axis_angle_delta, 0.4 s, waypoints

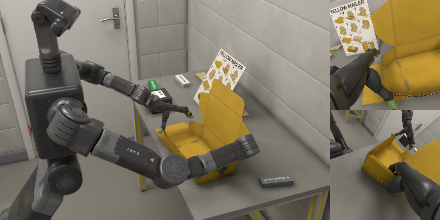R 531 -151 836, -2 7 -100, -27 96 8, 25, tips 16 46 121, 20 87 126, 4 85 126, -13 81 122, -27 89 109. L 470 162 864, 20 -37 -91, -95 -28 -10, 96, tips 15 37 106, 21 -130 107, 4 -131 108, -13 -130 104, -31 -125 83. Base. Camera 20 -1186 1802, 24 82 -51, 95 -30 -3

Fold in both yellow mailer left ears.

right position: -0.1 -0.2 -0.7; rotation: -0.99 0.14 -0.07 1.0; gripper: 1.0; thumb: -0.2 1.1 -0.5; index: 0.0 -0.7 0.0; middle: 0.0 -0.4 0.0; ring: 0.0 -0.3 0.0; little: 0.0 0.0 0.0
left position: 1.2 -0.9 -0.6; rotation: -0.12 0.68 -0.72 6.1; thumb: 0.1 0.0 0.0; index: 0.0 0.1 0.0; middle: 0.0 0.0 0.0; little: 0.0 0.0 0.0
base: 0.0 0.0 0.0
